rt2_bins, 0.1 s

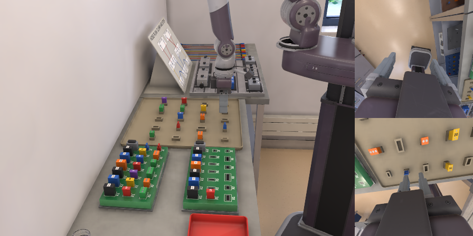R 202 -380 86, 1 1 -100, -87 -49 -1, 27. L 523 195 194, 0 0 -100, 0 -100 0, 94. Base. Camera 1205 176 644, -70 -54 -46, -59 81 -4

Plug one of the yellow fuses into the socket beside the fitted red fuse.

0 110 120 126 128 128 128 182 128 128 128 128 128 128 0 128 128 128
